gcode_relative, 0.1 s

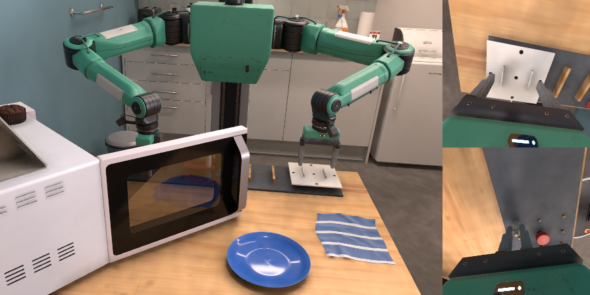R 575 -223 47, -1 0 -100, -100 0 1, 17. L 520 327 76, 1 -1 -100, 1 -100 1, 94. Base. Camera 1708 94 634, -91 -7 -41, -9 100 4

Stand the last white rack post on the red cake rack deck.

T1 G91 G1 X-1.2 Y1.1 Z9.4 A0.0 B0.0 C0.0 S0.0
